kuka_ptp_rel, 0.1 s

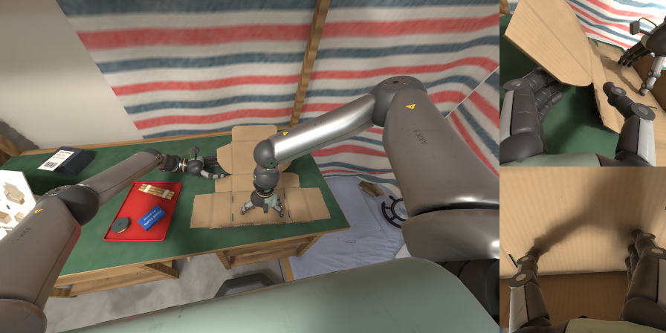R joints 97 26 -119 119 -64 -7 -84, 407 -111 757, 0 0 -100, -10 -100 0, 126, tips 0 -76 144, 23 74 146, 0 74 147, -23 74 146. L joints 64 26 -88 49 -39 64 131, 610 27 798, -14 -97 -20, -97 10 21, 60, tips 0 40 145, 23 -38 147, 0 -38 147, -23 -38 147. Torso joints 654. Base. Head -10 50. Camera 131 -13 1376, 63 -11 -77, -17 -99 0

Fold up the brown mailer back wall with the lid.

R: GRIP(117.8)
L: PTP_REL {A1 -0.57, A2 -0.98, A3 0.71, A4 0.11, A5 0.12, A6 -1.30, A7 0.13}
L: GRIP(59.8)
